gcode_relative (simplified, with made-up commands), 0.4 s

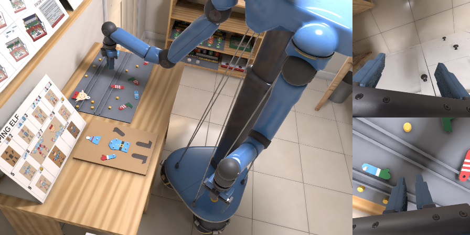R 381 -606 63, 0 0 -100, 14 99 0, 20. L 407 303 53, 3 1 -100, -26 97 0, 94. Base. Camera 964 578 1120, -47 -49 -74, -80 58 13

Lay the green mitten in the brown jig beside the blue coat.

T1 G91 G1 X-33.8 Y-68.5 Z-7.2 A0.0 B0.0 C-14.9 S19.7
